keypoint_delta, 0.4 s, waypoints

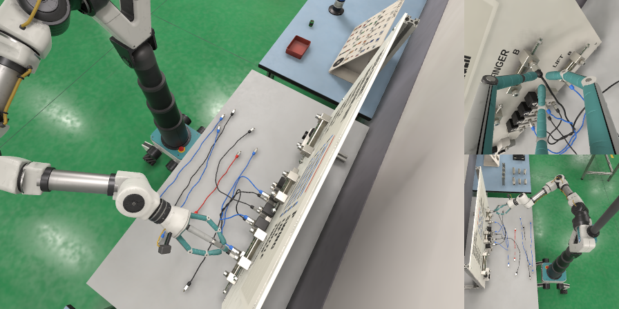R -17 755 29, 72 59 -37, -52 81 27, 18, tips 0 -16 200, 13 8 200, -14 8 200. Base. Camera 1038, 2 92 39, 100 -2 0

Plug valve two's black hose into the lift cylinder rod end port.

R484488505503497499498504501t500500500i501501500m499500500 B500501500
